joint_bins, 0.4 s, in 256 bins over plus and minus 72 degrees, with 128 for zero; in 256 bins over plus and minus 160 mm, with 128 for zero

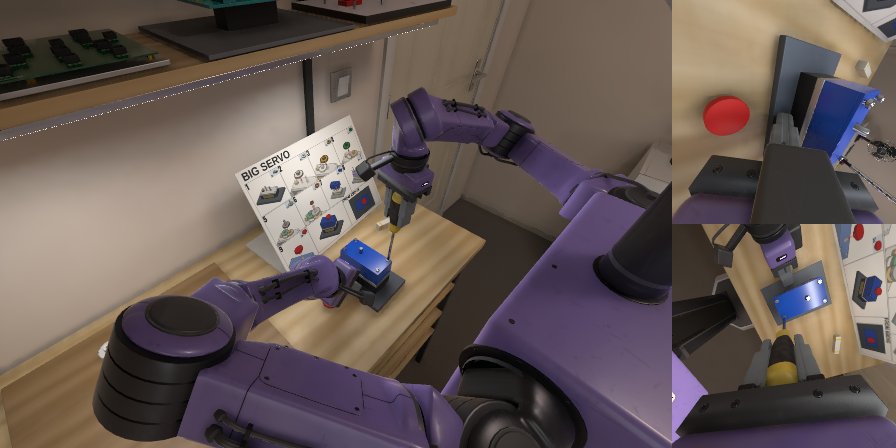R joints 93 25 111 111 -25 -141 -121, 384 -33 1097, 0 0 -100, 99 -11 0, 30. L joints 118 39 38 121 -49 -17 52, 418 46 889, 7 -63 -77, 8 -77 64, 0. Torso joints 751. Base. Camera 108 388 1523, 54 -49 -68, -67 -75 1

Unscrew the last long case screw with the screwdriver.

127 128 129 128 130 125 107 55 128 128 128 128 128 128 128 1 128 128 128 128
